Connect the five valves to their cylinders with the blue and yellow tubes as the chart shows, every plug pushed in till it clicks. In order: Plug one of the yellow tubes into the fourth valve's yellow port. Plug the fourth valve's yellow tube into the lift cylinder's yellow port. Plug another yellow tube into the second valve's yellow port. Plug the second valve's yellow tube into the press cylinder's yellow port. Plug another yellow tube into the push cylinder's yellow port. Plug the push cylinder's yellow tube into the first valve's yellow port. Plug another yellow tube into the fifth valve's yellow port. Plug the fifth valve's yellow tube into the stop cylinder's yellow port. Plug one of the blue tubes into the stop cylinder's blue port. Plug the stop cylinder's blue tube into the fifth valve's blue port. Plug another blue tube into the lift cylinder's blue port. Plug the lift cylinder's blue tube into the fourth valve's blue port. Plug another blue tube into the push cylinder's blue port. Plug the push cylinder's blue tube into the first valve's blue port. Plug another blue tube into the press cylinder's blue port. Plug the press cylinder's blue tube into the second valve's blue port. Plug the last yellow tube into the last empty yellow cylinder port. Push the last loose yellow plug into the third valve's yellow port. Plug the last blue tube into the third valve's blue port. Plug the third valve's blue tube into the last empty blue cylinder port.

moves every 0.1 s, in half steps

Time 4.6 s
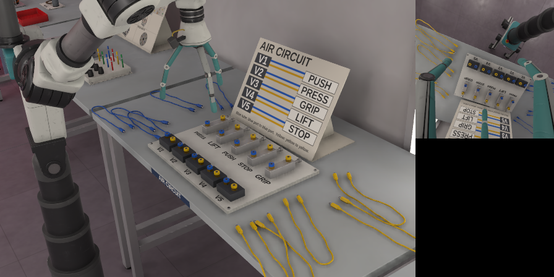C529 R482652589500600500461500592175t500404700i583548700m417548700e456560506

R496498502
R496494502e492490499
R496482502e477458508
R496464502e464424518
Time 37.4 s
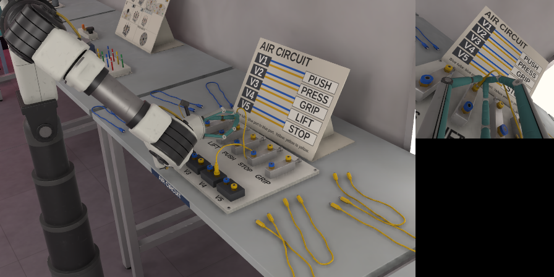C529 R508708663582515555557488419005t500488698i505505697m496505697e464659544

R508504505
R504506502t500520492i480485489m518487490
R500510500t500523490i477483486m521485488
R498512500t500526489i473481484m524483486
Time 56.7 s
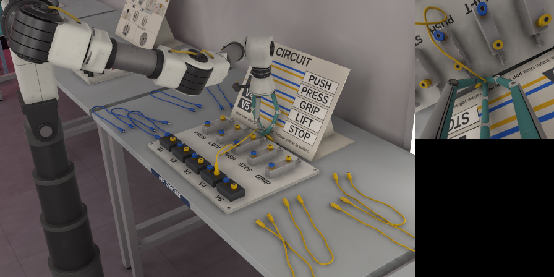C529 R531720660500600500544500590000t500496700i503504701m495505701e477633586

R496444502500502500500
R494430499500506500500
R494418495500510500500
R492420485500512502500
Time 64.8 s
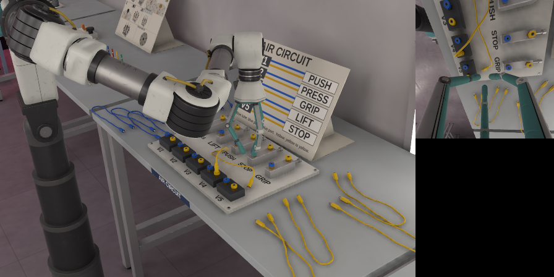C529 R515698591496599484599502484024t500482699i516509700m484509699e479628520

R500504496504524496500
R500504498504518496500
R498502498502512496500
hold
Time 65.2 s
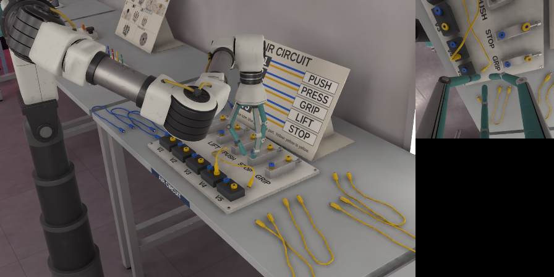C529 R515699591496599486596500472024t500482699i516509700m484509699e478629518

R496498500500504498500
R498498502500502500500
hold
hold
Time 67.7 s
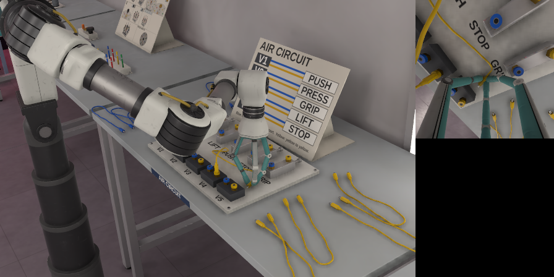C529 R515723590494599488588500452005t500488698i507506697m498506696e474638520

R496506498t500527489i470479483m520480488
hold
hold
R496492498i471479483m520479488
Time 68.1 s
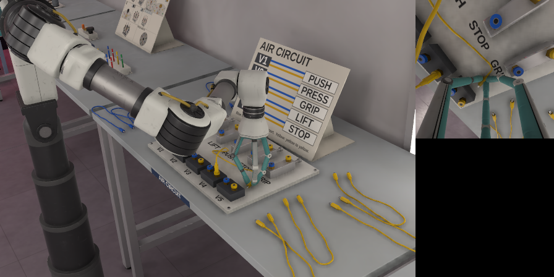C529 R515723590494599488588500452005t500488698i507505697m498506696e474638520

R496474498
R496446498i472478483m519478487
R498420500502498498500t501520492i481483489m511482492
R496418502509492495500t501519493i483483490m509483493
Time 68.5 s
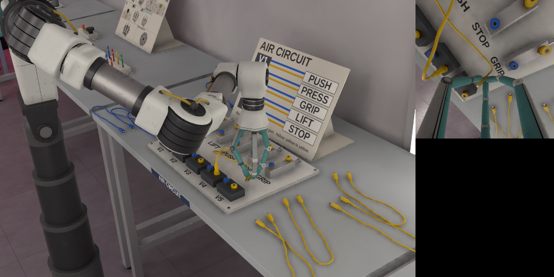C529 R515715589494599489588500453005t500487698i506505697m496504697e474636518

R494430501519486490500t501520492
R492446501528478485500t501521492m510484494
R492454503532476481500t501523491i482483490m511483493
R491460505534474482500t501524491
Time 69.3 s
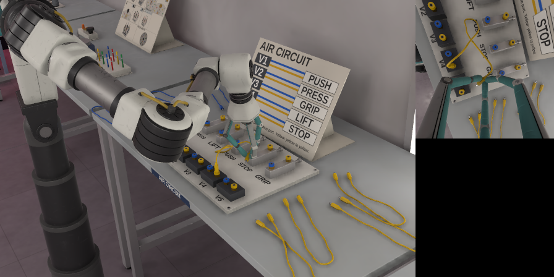C529 R515701593510596525597496476005t500487698i505504697m495504697e465627496

R494468517542474489500t500522492m521487489
R494468521544476489500t500520493i481488491m519488490
R495470524543478491500
R495472528543478491500i481487490
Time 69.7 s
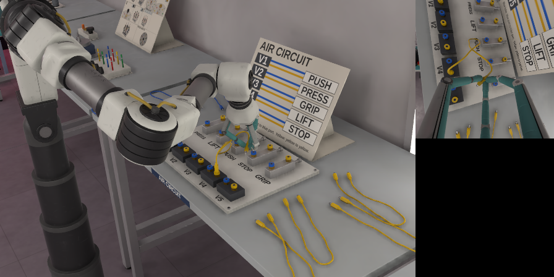C529 R514696598510587548599494489005t500487698i505505698m496505697e459622487

R494474532545480491500
R494476536545480491500
R493476542547482493500
R495478548547486493500
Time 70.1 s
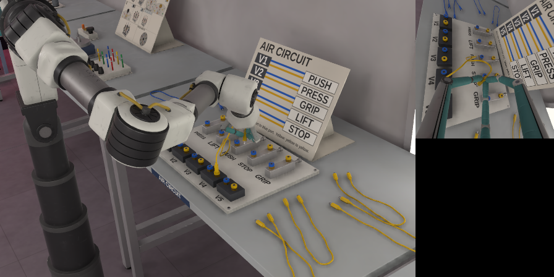C529 R513691604508574567600492497005t500487698i505505698m496505697e455620483

R494480556549488495500
R491484565549492495500
R492486574549496495500
R489490583547502493500
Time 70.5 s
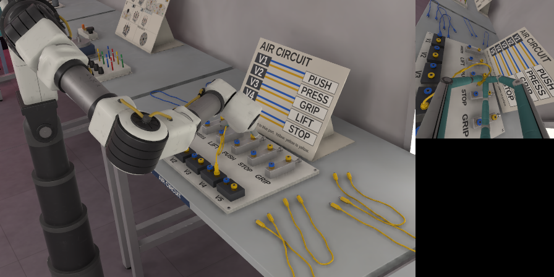C529 R513687617506550587599489500005t500487698i505505698m496505697e454625484

R486492593547510493500
R483498599543518491500e490572535
R479500602539524492500e500558538
R478498590529522493500e532508536
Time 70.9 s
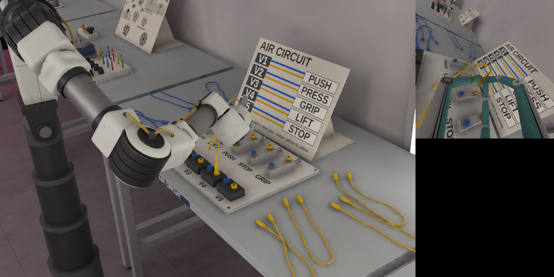C529 R511686633516527595598486488005t500487698i505505698m496505697e454636490

R483496564519520494500t500522491i478485488m521485488e559460531
R490496539511518495500t500521492i480486489m519486489e564440525
R493500525506516497500t500520493i481487490m518487490e550450524
R491502525506514499500e534476524
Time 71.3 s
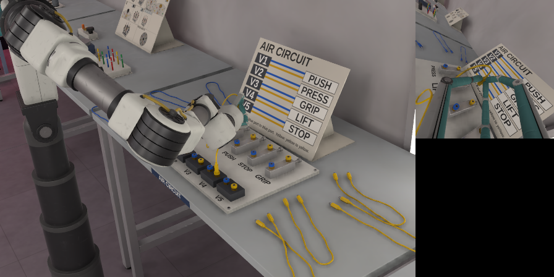C529 R511686640526520595596485477005t500487698i505505698m496505697e463629495

R489500529506514499500e522494523
R488500539506520497500e521510532
R484502555509530495500e525524551
R483504566507540495500
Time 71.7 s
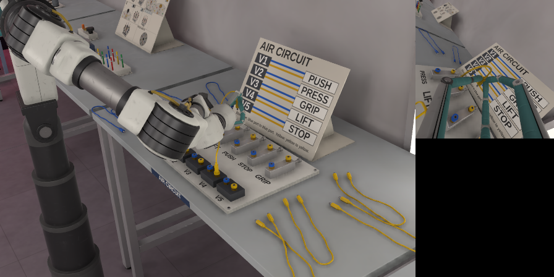C529 R510686647538515591592484465005t500488698i505506698m497505697e468629501

R480508568505546494500
R481508564502548496500
R481508558500550496500
R484506555500550498500
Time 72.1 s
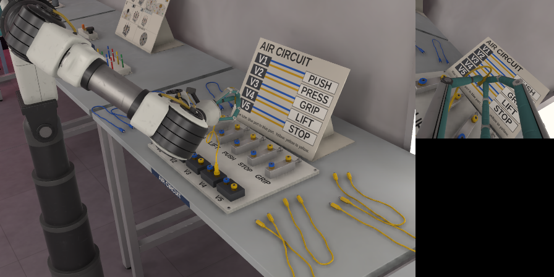C529 R509687656561512579579483441005t500488698i505506698m497505697e472638515

R484506551498550500500t500521492i479486489m520486489
R487508547498548500500t500520493i481487490m518487491
R488514539498544502500t500521492i479486489m520486489
R489532529498534502500t500524491i476484487m523484487e477556578
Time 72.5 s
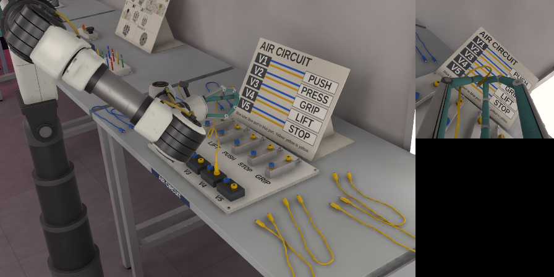C529 R509689662579513560562483423005t500488698i505506698m497505697e470650532

R492552515t500520493i481486490m518486491e476542552
R495566508e479532530
R498568502e480526516
R496556500m518486490
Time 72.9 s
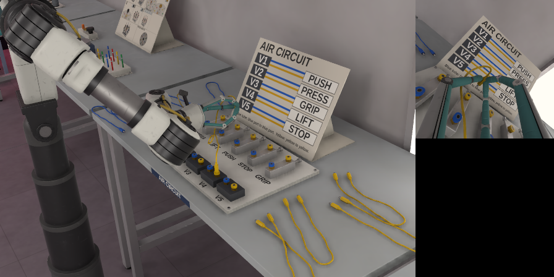C529 R509699663582513555557483420005t500488698i505506698m496505697e466656540

R498542500
R496528502
hold
hold
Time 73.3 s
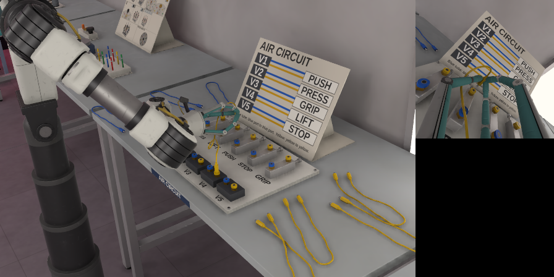C529 R509704663582513555557483420005t500488698i505506698m496505697e464659541

hold
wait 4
R500498502
hold
hold
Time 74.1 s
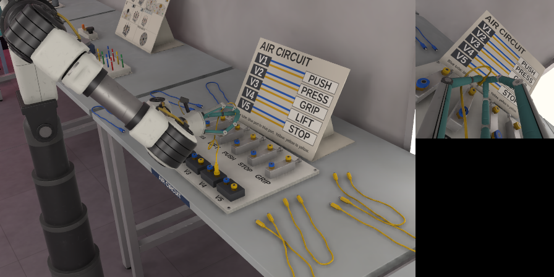C529 R509704663582513555557483420005t500488698i505506698m496505697e464659541

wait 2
R496500500502500500500
R496504498502500502500
R496508498504502504500
R496508498503502506500
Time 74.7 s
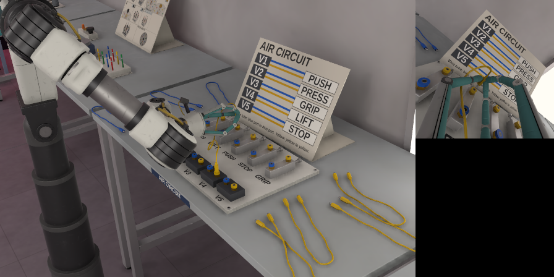C529 R509705663582514555557484419005t500488698i505506698m496505697e464659540

R494508497503500506500
R496508498503500506500
R500508498
R504508502
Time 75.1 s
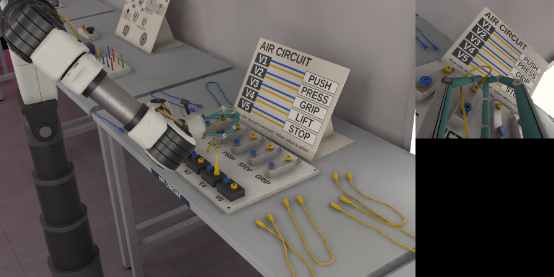C529 R509707662582515555557488419005t500488698i505506698m496505697e464659540

R506506505
R506504505
R502504502
R500506502
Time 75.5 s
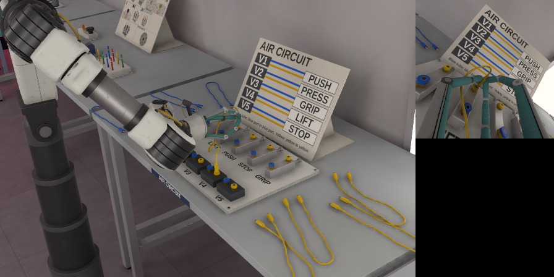C529 R510708663582516555557488419005t500488698i505506698m496505697e463660540

R496508502
R496510500
R496508500t500521492i479485489m520485489
Rt500524490i475483486m523483487
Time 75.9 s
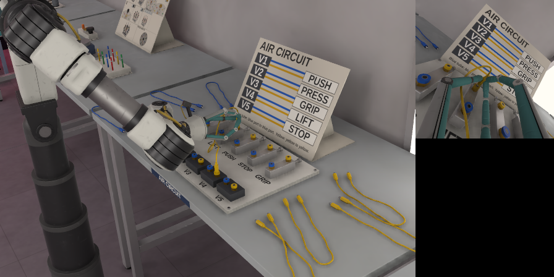C529 R510709663582515555557488419005t500488698i506506698m497505697e463660541

Rt500527489i472481484m526482485
Rt500528488i470481483m527481484
hold
hold
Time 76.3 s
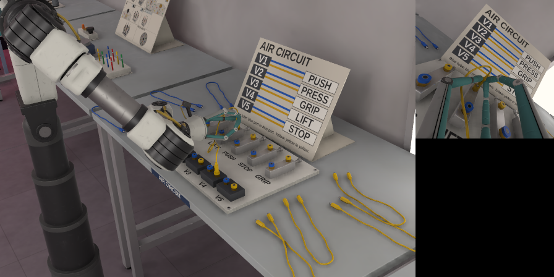C529 R510709663582515555557488419005t500488698i506506698m498505697e463660541

R498508500
R498512500
R496514498
R496516498
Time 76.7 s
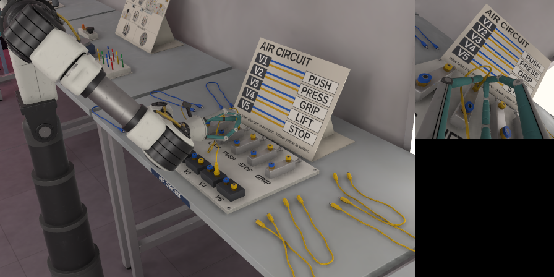C529 R510709663582515556557488419005t500488698i506506698m498506697e463661541

R496516496
R496518496
R496518496
R500518496e504496500
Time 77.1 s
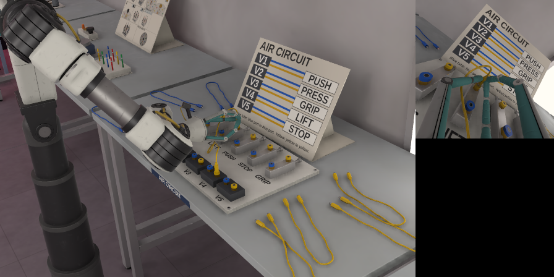C529 R509710663582514556557488419005t500488698i507506698m499506697e462661541

R500518498
R502518498
R500518498
R498514498
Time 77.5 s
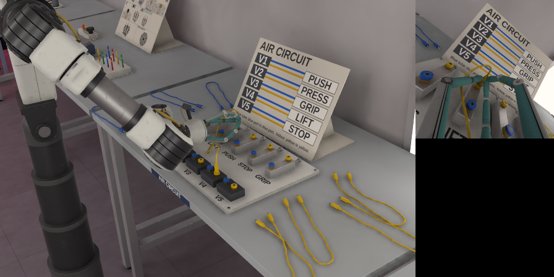C529 R509711663582514556557489419005t500488698i507506698m499506697e463661542

hold
R498514496
hold
hold
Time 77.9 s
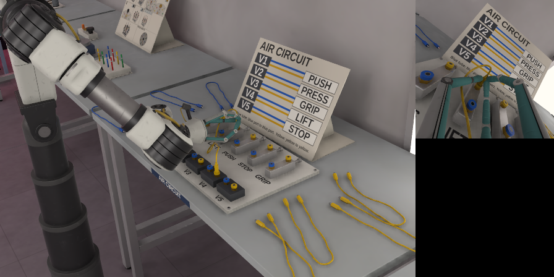C529 R509711663582514556557489419005t500488698i507506698m499506697e462661542

R500506496
R500498498
R500492498
R500488498
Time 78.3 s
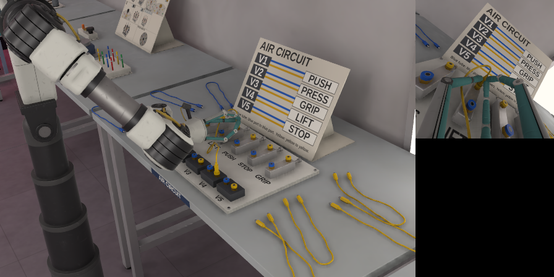C529 R509711663582515556557488419005t500488698i507506698m499505697e463660541

hold
hold
hold
Rt500527489i471481483m526481484
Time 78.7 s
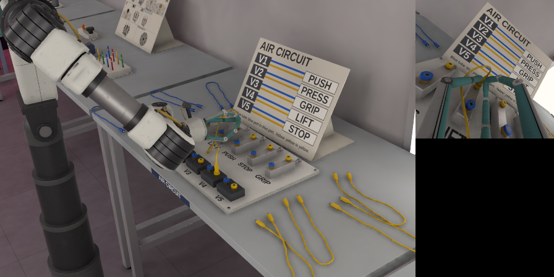C529 R509710663582516556557488419004t500488698i506505698m498505697e463660541

Rt500520493i480486489m517486490
Rt500505498i496496497m500496498
Rt500495501i508503501m488503502
Rt500494501i511504502m487504502
Rt500495501m487505503
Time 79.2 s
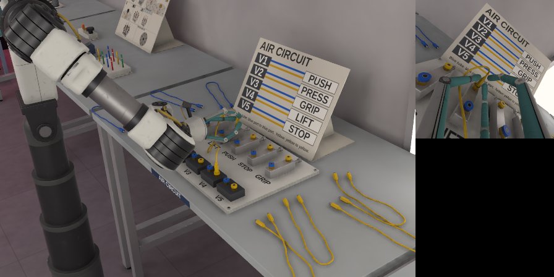C529 R510709663582515555557488419021t500482699i514508699m486508699e463660541

R494498499t500497501m495503501
R483496492t500500501i501500500m500501500
R470490485t500501500
R458470475m501499500
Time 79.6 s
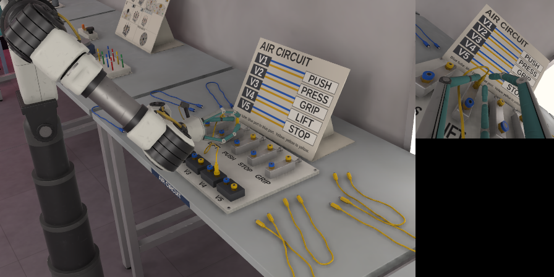C529 R507709661582516555557488419024t500482700i516509699m484510699e463660539

R453444471e506484462
R458420475
R468410480
R477412487
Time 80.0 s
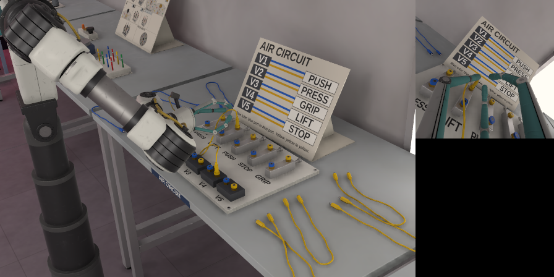C529 R501697657582516555557488419024t500482700i516509699m484509699e464657534

R483422490
R487436494
R490452497e515482492
R492470499
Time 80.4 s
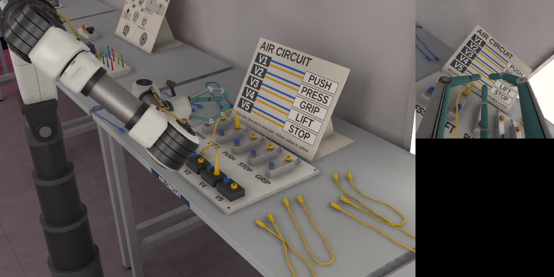C529 R499687656582516555557488419024t500482700i516509699m484509699e466654531

hold
hold
hold
hold
B498499503
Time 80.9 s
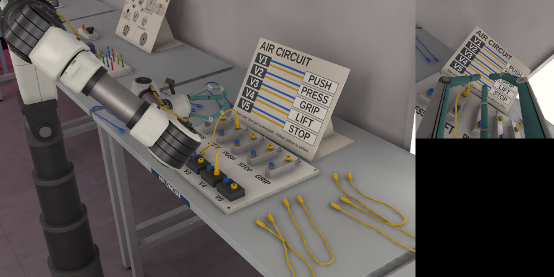C529 R499686656582516555557488419024t500482700i516509699m484509699e467653532

B492495511
B484490523
B475485536
B467480547
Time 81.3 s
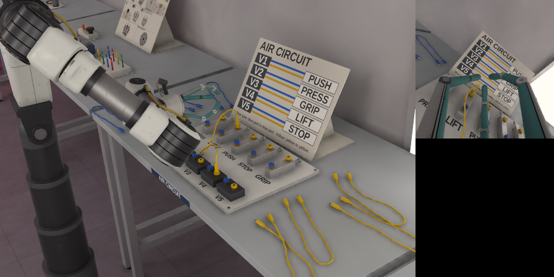C529 R491686658578516560562488423024t500482700i516509699m484509699e467653531

B460475557
B455471565
B450469571
B448467576
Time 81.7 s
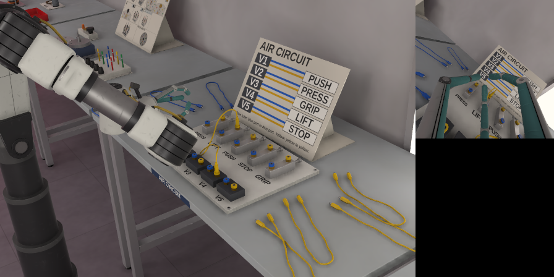C529 R465686660566516574575488436024t500482700i516509699m484509699e465653531

B447466578
B447466578
B447467576
B450468572
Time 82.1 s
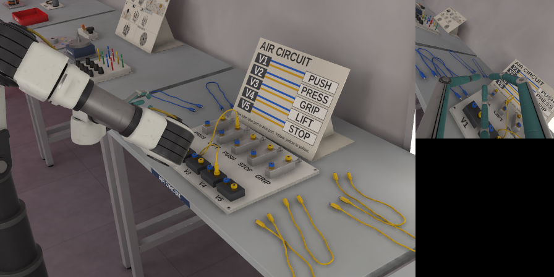C529 R434686657547515587588488455024t500482700i516509699m484509699e464653532

B455471565
B461475557
B467480548
B474485537
